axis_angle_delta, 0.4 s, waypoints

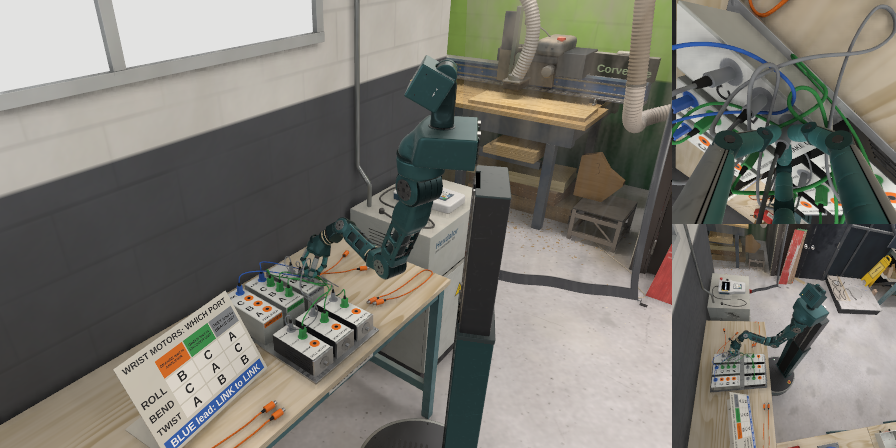R 489 -228 142, 29 25 -92, -92 33 -20, 10, tips 0 -13 151, 12 7 151, -12 7 151. Base. Camera -24 1326 1252, 22 -85 -48, -97 -24 -2

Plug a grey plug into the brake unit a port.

position: -0.1 0.1 -0.7; rotation: 0.70 0.71 0.07 0.3; gripper: 0.0; thumb: 0.0 1.9 -1.1; index: -2.2 -1.3 -1.5; middle: 2.3 -1.4 -1.6
base: 0.0 0.0 0.0
